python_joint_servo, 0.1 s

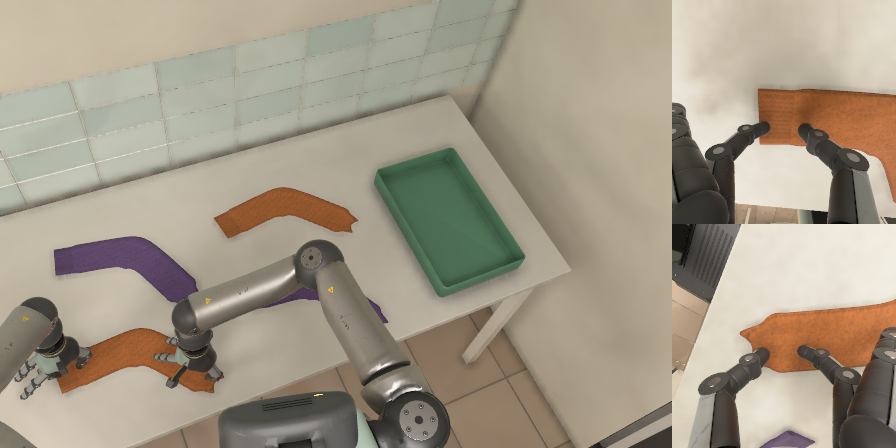R joints 91 1 -116 90 -63 1 140, 464 38 829, 0 1 -100, 78 62 0, 31, tips 0 -26 145, 23 102 129, 0 23 147, -23 102 129. L joints 96 39 -127 82 -58 8 -130, 578 317 832, 0 0 -100, 9 -100 0, 32, tips 0 26 145, 23 -103 129, 0 -24 146, -23 -103 129. Torso joints 760. Base. Camera -94 119 2364, 45 -31 -84, -40 -91 11
right.servo_j([1.582, 0.025, -2.027, 1.564, -1.106, 0.012, 2.436])
right.gripper.move(0.031)
right.move_thumb(0.000, -0.026, 0.145)
right.move_index(0.023, 0.102, 0.129)
right.move_middle(0.000, 0.023, 0.147)
right.move_ring(-0.023, 0.102, 0.129)
left.servo_j([1.677, 0.680, -2.208, 1.437, -1.010, 0.145, -2.278])
left.gripper.move(0.032)
left.move_thumb(0.000, 0.026, 0.145)
left.move_index(0.023, -0.103, 0.129)
left.move_middle(0.000, -0.024, 0.146)
left.move_ring(-0.023, -0.103, 0.129)
torso.move(0.760)
base.move(0.000, 0.000, 0.000)

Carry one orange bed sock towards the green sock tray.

right.servo_j([1.548, 0.021, -2.046, 1.535, -1.085, -0.011, 2.414])
right.move_thumb(0.000, -0.025, 0.145)
left.servo_j([1.639, 0.659, -2.210, 1.398, -0.984, 0.144, -2.285])
left.move_middle(0.000, -0.024, 0.147)
